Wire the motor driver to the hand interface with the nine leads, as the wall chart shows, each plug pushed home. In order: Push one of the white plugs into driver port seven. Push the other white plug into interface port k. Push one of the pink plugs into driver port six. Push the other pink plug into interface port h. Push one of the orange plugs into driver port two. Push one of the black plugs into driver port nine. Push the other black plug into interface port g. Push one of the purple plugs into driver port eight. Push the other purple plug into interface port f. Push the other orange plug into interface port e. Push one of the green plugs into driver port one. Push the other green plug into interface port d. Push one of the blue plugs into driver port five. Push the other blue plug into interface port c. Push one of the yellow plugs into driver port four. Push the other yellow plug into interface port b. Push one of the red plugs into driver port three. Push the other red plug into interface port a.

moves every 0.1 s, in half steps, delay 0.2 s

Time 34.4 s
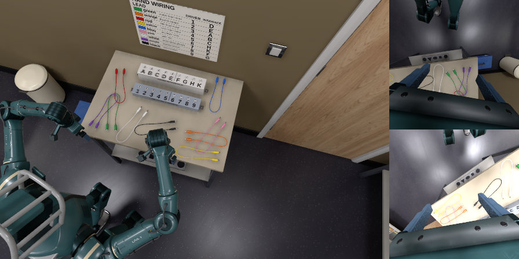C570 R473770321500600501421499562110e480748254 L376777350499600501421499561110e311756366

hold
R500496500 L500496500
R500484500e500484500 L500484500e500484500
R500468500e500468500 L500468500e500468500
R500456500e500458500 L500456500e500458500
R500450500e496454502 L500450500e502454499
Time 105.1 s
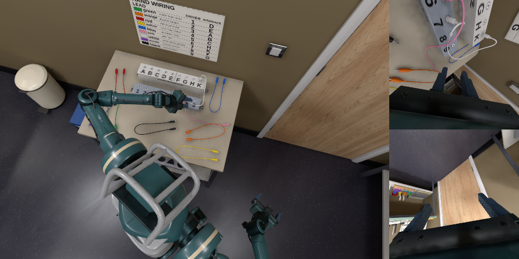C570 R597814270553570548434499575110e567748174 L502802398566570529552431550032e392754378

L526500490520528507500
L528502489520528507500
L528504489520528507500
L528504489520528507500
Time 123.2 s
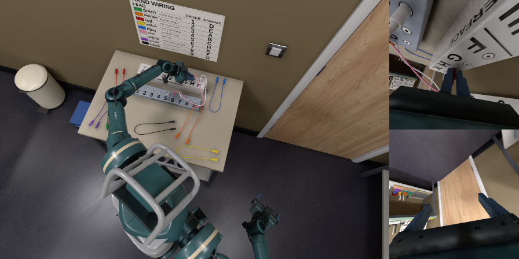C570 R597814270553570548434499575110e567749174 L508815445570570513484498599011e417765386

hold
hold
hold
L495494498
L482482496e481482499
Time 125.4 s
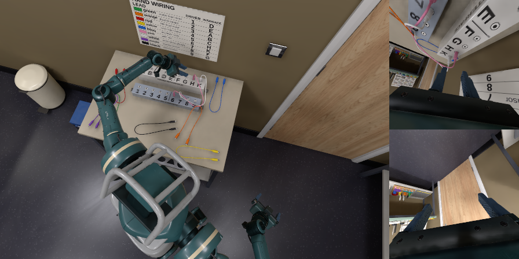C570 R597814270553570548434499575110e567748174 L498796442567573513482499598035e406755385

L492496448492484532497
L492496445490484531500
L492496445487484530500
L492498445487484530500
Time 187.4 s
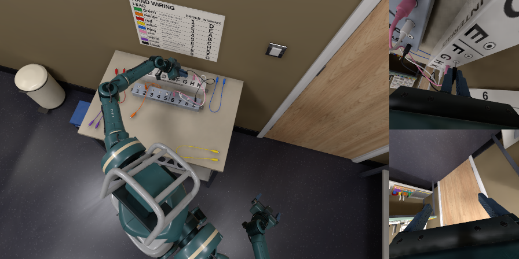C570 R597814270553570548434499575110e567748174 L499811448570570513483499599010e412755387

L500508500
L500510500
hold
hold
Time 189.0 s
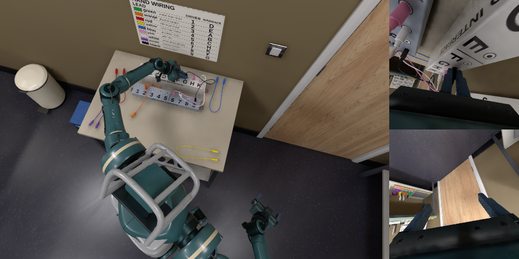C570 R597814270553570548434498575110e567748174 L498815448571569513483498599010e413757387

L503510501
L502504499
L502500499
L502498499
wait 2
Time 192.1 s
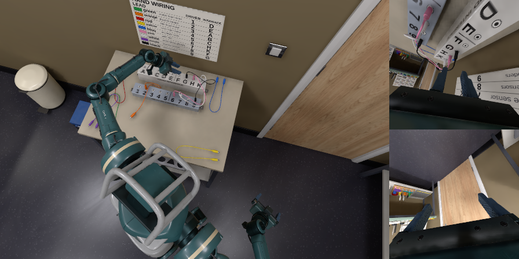C570 R597814270553570548434499575110e567748174 L489796446570571513484498599032e402750383

L409490475493478524500
L410494477491478525500
L407496476489478526500
L404498475489480526500
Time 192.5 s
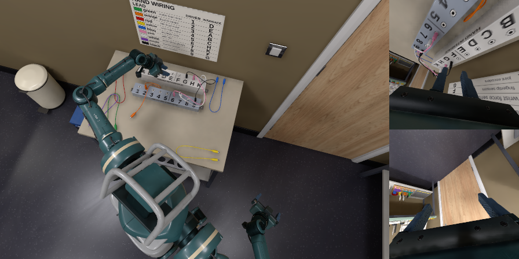C570 R597814270553570548434499575110e567748174 L471793441555581520469498595032e389746376

L405502477487480526500e468498472
L404508480485478527500
L404510482485480527500
L404512484482480526500e485500485
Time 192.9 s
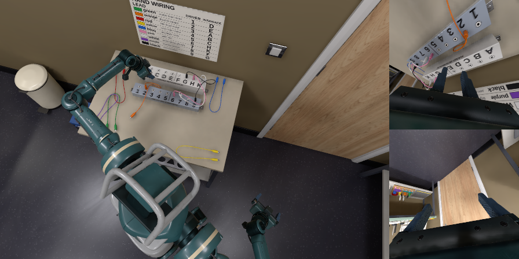C570 R597814270553570548434498575110e567748174 L450793435535592520454498589032e381744369

L405514486482480526500
L409514484481482524500
L412514480479480525500
L419516474479480523500
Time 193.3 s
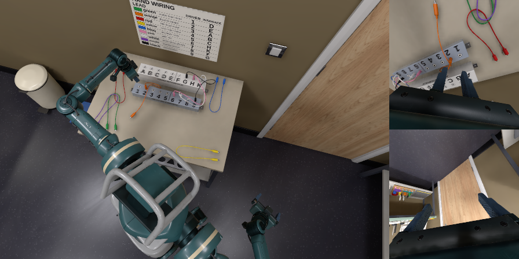C570 R597814270553570548434499575110e567749174 L429795432514598512441498580032e377744365

L430516472480482522500
L456510483489490513500
L485504494496496505500
hold
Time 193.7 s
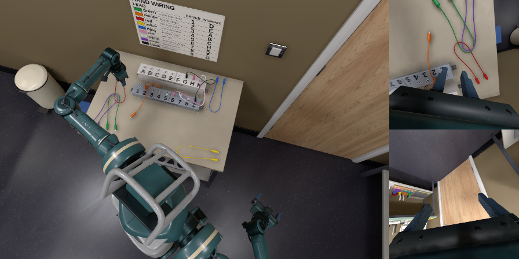C570 R597814270553570548434499575110e567749174 L411798426496600497430499571032e376742363

hold
Re500498500 L465506478492498507500e489504488
L430514456485494515500
L419520449480494518500
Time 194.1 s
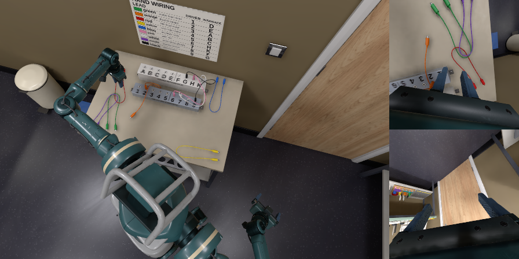C570 R597814270553570548434499575110e567749174 L409799426494600495428499570032e375742363

L423524447478494519500
L426526445478492519500
L427526442477494520500e489494483
L432530439475494521500
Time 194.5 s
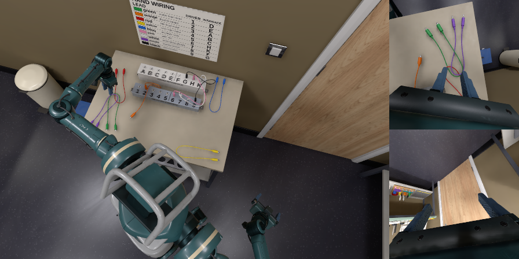C570 R597814270553570548434499575110e567749174 L393803415482597481425499567032e371741358

L438534436475494521500
L443538433475494521500
L448542435475494521500
L453546435474496519500
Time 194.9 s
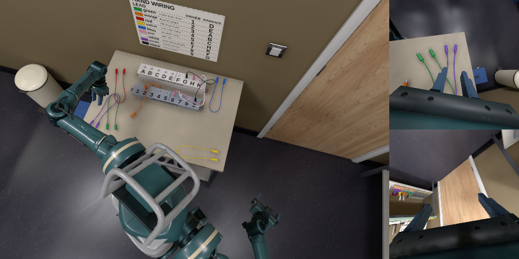C570 R597814270553570548434499575110e567748174 L377810401469588463422499563032e370739355

L460544440476496518500e508508514
L475526463485496510500
hold
hold
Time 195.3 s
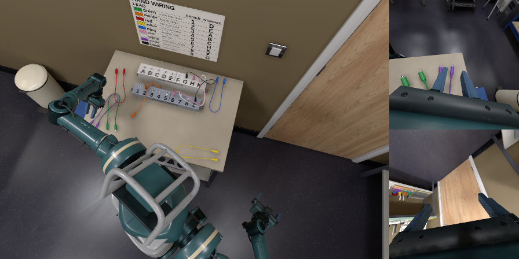C570 R597814270553570548434499575110e567748174 L367820387459573446420500560032e371739357

L500500500
L499504498500500500497
L498520496
L497538495501496502497
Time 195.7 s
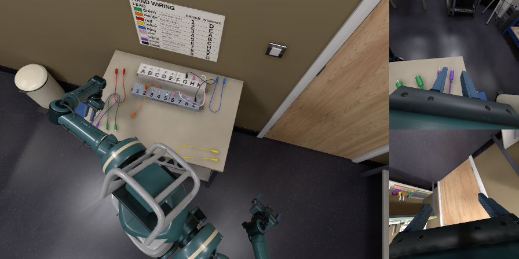C570 R597814270553570548434499575110e567748174 L366821385459572444420500559032e371739357

L494548494
L494546494500496500500
L496536497
L500524500
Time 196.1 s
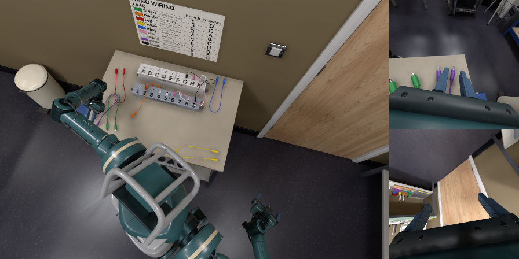C570 R597814270553570548434499575110e567748174 L365828384459571443418499558026e373741360

L502514499
L500508500
hold
hold
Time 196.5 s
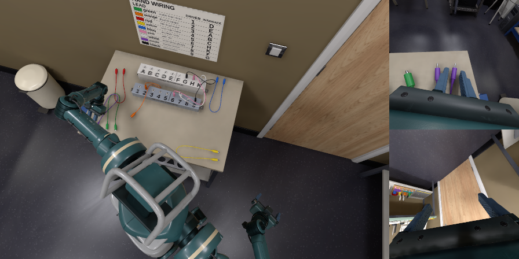C570 R597814270553570548434499575110e567748174 L365834384460571442418499557026e375743363

L500500500500500500474
hold
hold
hold
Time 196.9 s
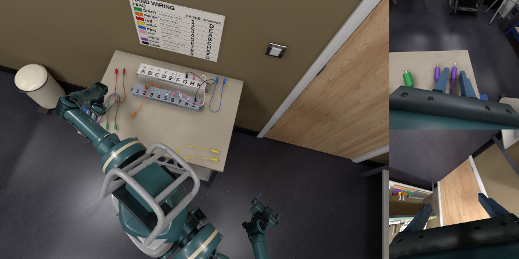C570 R597814270553570548434499575110e567748174 L365834384460571442418499557024e376743364

hold
hold
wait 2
L500468504502500499500
L500436509503500496500
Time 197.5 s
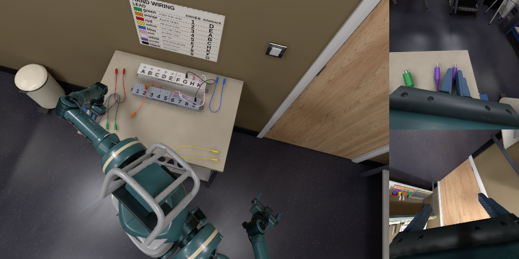C570 R597814270553570548434499575110e567748174 L365834384460571442418499557010e376743364

L500424509504500495500
L504426511505500497500e473486460
L510428518507500496500
L515432524508500493500
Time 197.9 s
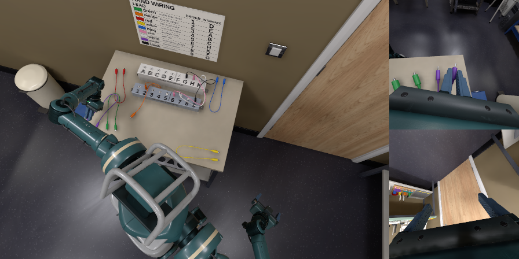C570 R597814270553570548434499575110e567748174 L365821386461574445418500557010e371739358

L518434529510500492500e496482489
L520436532511498492500e503472496
L521436534511500492500e504468500
L524438535514500492500e505468502
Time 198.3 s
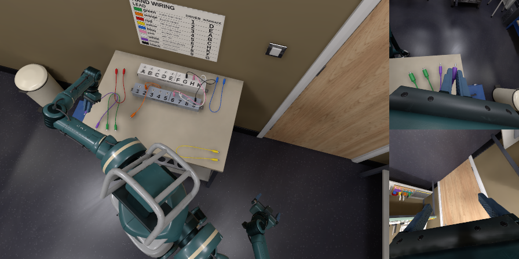C570 R597814270553570548434499575110e567748174 L368806391465580450418499557010e368736352

L525440537514500492500e507468501
L524440539515500490500e511468503
L523440542517500489500e511468503
L524440544518500488500e511468503
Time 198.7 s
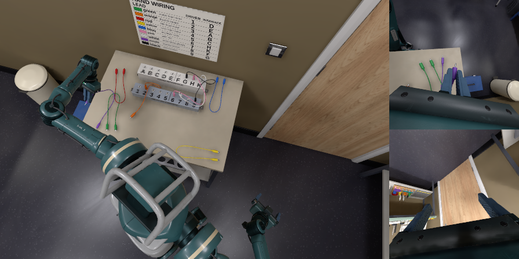C570 R597814270553570548434499575110e567748174 L374792399471586459418499557010e369729352

L524442544518500488500e513466502
L525442541520500487500e513464499
L525438537520500487500e511466494
L524436530520500487500
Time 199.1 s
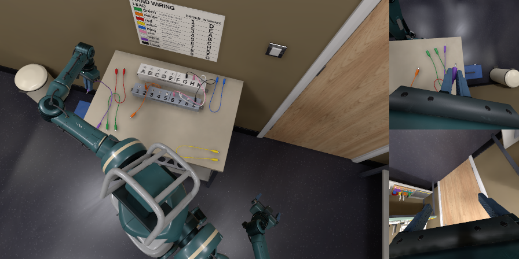C570 R597814270553570548434499575110e567748174 L379779409479594472418499557010e372722353

L522432527519500485500e502480487
L521430525519500485500e507470487
L519428522520500487500
L520428519520500487500
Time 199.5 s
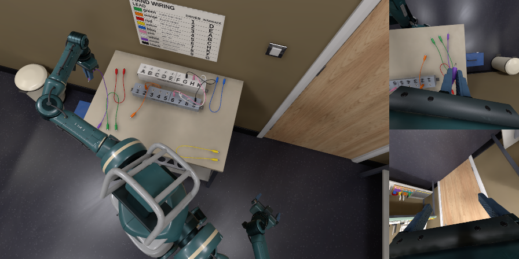C570 R597814270553570548434499575110e567748174 L384764416490599486418499557010e373716351

L519428517522500486500
L517428514520500487500e501484486
L516424512520500487500
L515430510518500488500
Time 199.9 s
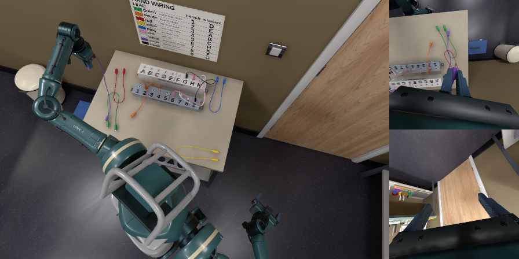C570 R597814270553570548434499575110e567748174 L388748420500600502417499556010e374712348

L507458505511500492500
L503488501
hold
hold
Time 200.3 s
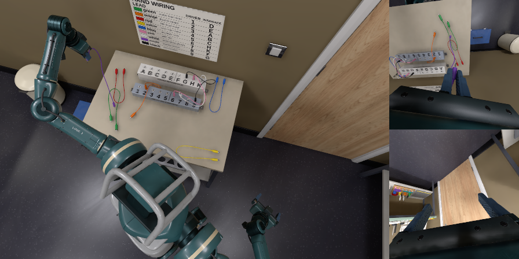C570 R597814270553570548434499575110e567748174 L391736421507599513417499556010e374709346

L500500500
hold
hold
hold
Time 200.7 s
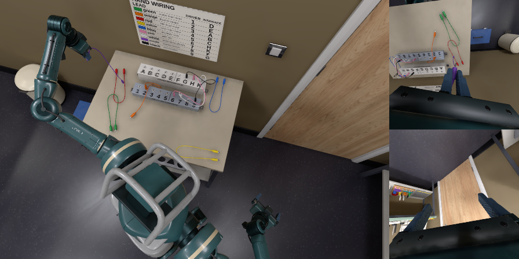C570 R597814270553570548434499575110e567748174 L391736421507599513417499556010e374709346

hold
hold
hold
hold
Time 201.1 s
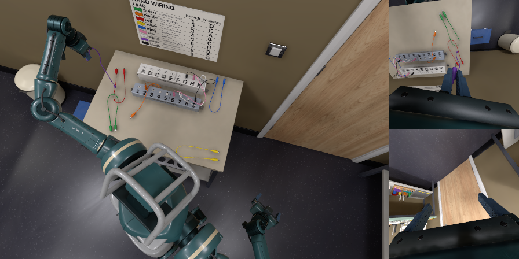C570 R597814270553570548434499575110e567748174 L391736421507599513417499556010e374709346

hold
hold
hold
hold
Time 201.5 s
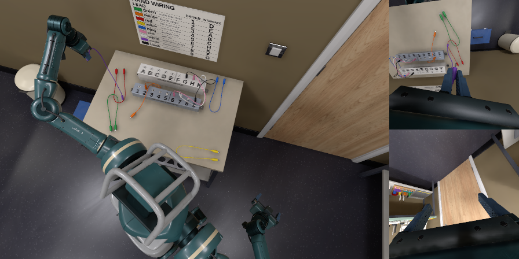C570 R597814270553570548434499575110e567748174 L391736421507599513417499556010e374709346

hold
hold
hold
hold
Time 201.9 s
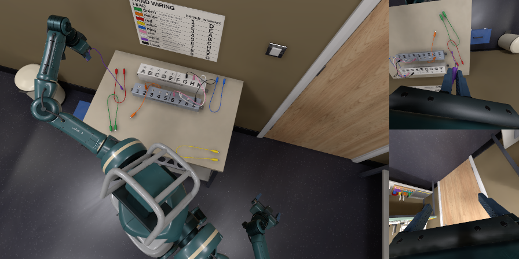C570 R597814270553570548434499575110e567748174 L391736421507599513417499556010e374709346

hold
hold
hold
hold
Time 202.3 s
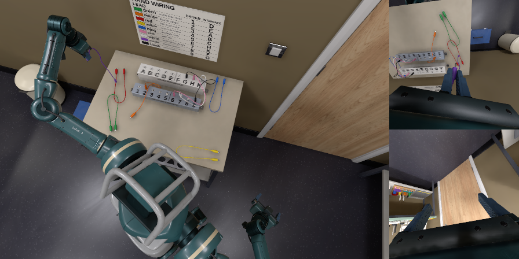C570 R597814270553570548434499575110e567748174 L391736421507599513417499556010e374709346

hold
hold
hold
hold
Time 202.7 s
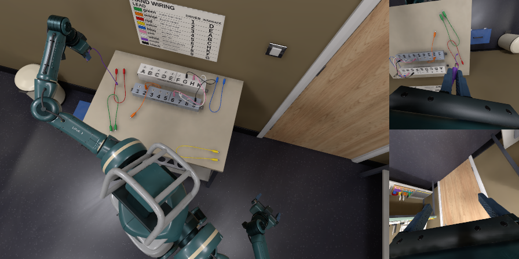C570 R597814270553570548434499575110e567748174 L391736421507599513417499556010e374709346

hold
hold
hold
hold
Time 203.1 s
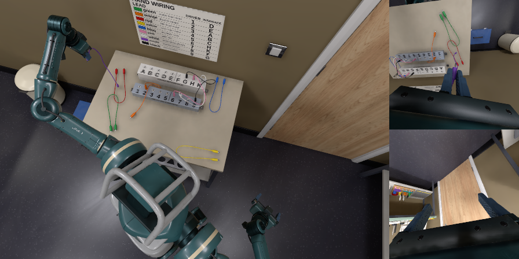C570 R597814270553570548434499575110e567748174 L391736421507599513417499556010e374709346

hold
hold
hold
hold
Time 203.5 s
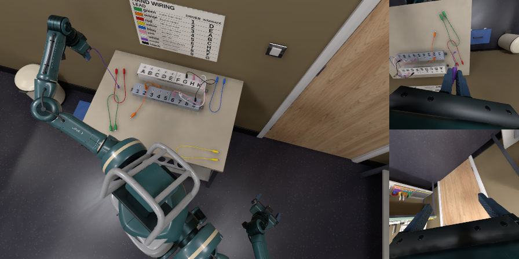C570 R597814270553570548434499575110e567748174 L391736421507599513417499556010e374709346

hold
hold
hold
hold
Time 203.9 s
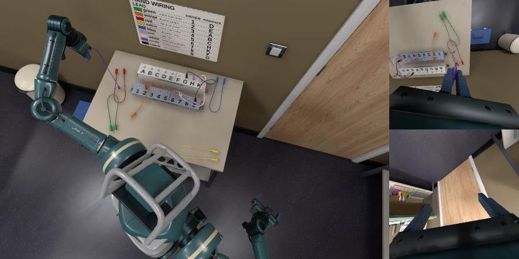C570 R597814270553570548434499575110e567748174 L391736421507599513417499556010e374709346

L509468488504500498500
L522440474505500497500
L533438461504500498500
L541454455502500499500e501476470
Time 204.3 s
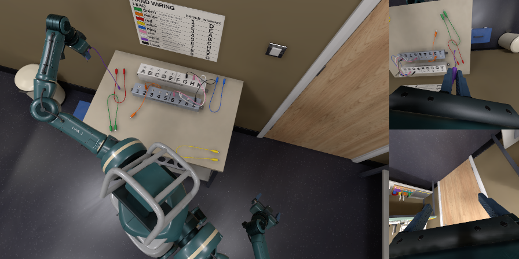C570 R597814271553570548434499575110e567748174 L392732420508599514417498556010e374708346

L550476450
L557490446501498497500
L560496447
L561498448499498498500e499488473
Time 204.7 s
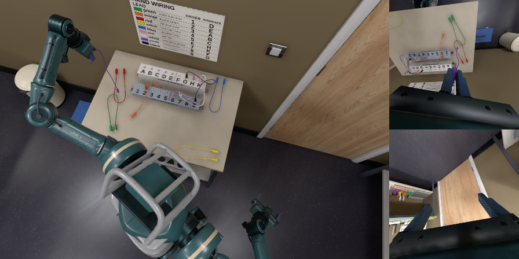C570 R597814270553570548434499575110e567748174 L402723409508598516417498556010e374704339

L563498449
L564498451499498498500
L564500451499498498500
L565500453499498498500e502498504
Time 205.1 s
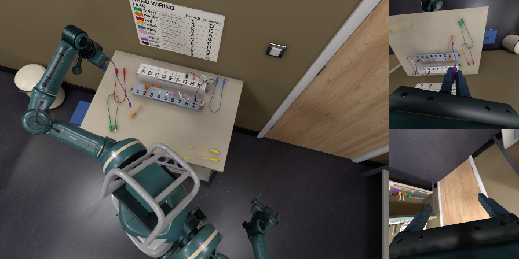C570 R597814270553570548434499575110e567748174 L416723398508598516416498555010e374701333

L564498455500498500500
L564500455500498500500e508496511
L566500454499496498500e510496518
L565500457
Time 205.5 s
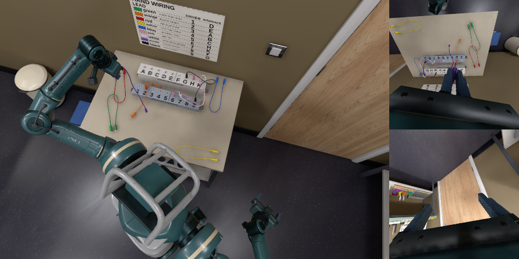C570 R597814270553570548434499575110e567748174 L430723388508598517415498553010e375699332

L567502456499498498500e520486519
L568502453500496500500e521486522
L567502456e526484527
L568504458499498498500e529486532
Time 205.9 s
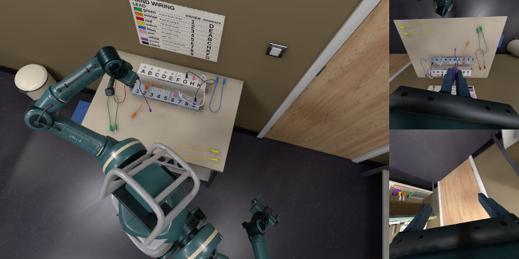C570 R597814270553570548434499575110e567748174 L445723378507598517414498551010e378697336

L568506458499496498500e533486535
L571508459499496498500e539482533
L572510460499496498500e545478532
L571510463499496498500e550478529
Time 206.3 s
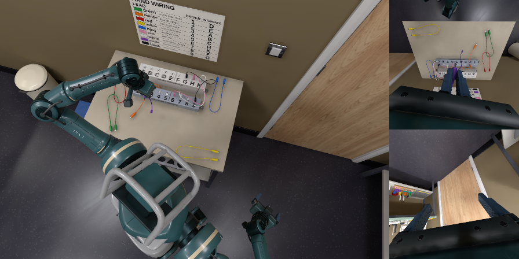C570 R597814270553570548434499575110e567748174 L460724368507598517412497548010e385693342

L573512467499496498500e556476531
L575514470499496498500e562478530
L575518475499494498500e567480530
L575524479501494497500e567486531
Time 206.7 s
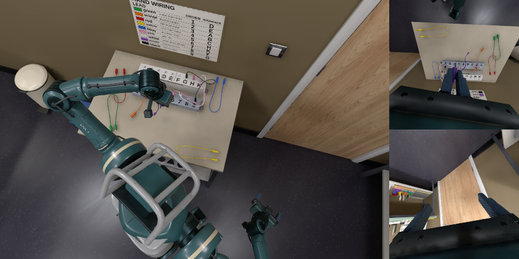C570 R597814270553570548434499575110e567748174 L476727360506598517411497545010e396687348

L573532483503496496500e568492533
L567540486503496496500e567498534
L555552492504494495500e556508535
L542564502509494495500e545518539
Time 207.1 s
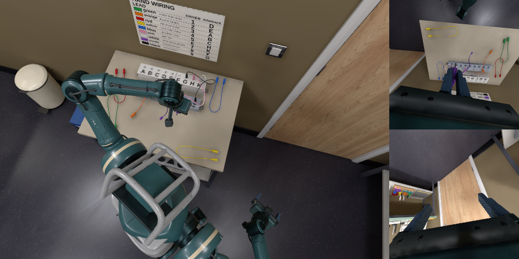C570 R597814270553570548434499575110e567748174 L492733355506598519409498541010e411684355

L531568519512496493500e536528544
L525568537516496491500e526534547
L521566546518496492500e522540547
L518564549518498492500
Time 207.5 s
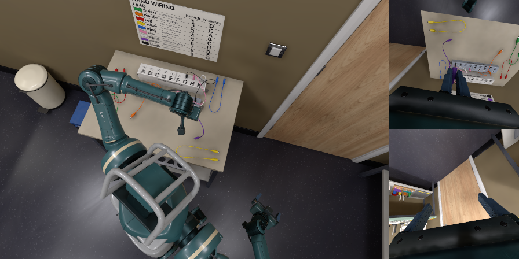C570 R597814270553570548434499575110e567748174 L500747357509596526407498537010e422687363

L516562550518500492500e512526525
L510560552518500492500
L505562554518500492500
L499558556518500492500
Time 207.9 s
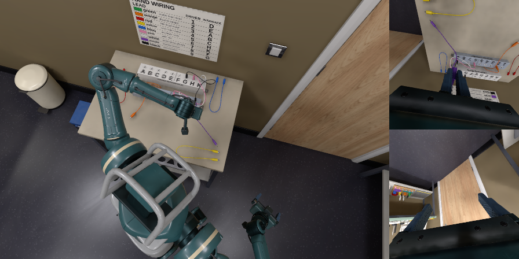C570 R597814270553570548434499575110e567748174 L504761368514591540407498536010e426694371

L496554559519500494500
L497552561518500495500
L496550564517500493500
L495546566517500493500
